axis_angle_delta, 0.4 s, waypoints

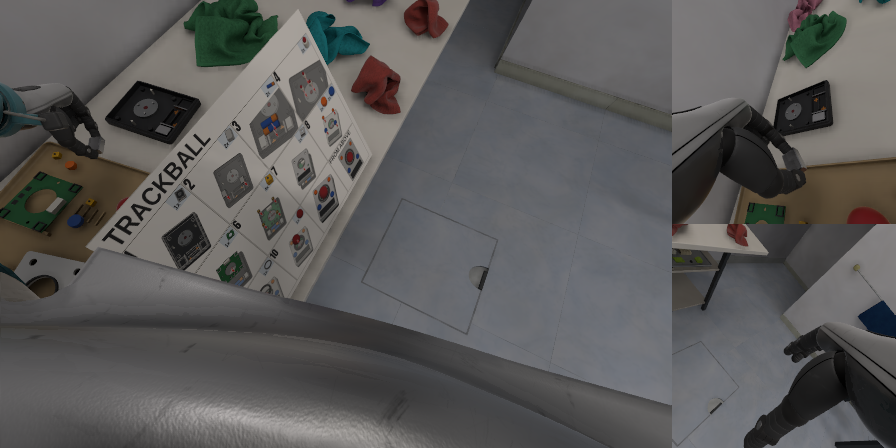R 392 -410 189, 0 0 -100, 100 0 0, 96, tips 15 -12 123, 21 106 124, 4 106 125. L 340 496 137, -1 -1 -100, -89 -45 1, 14, tips 15 -26 124, 15 -66 125, 6 -45 63. Base. Head 15 66. Camera 118 16 562, 39 11 -91, 26 -97 0

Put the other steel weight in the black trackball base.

right position: 0.0 0.0 0.0; rotation: 0.88 -0.45 0.13 0.1
left position: 15.0 0.2 3.1; rotation: -0.12 0.22 0.97 5.5; gripper: 0.0; thumb: 0.1 -1.4 -0.3; index: 0.2 1.3 -0.4; middle: 0.0 0.0 0.0
base: 0.0 0.0 0.0
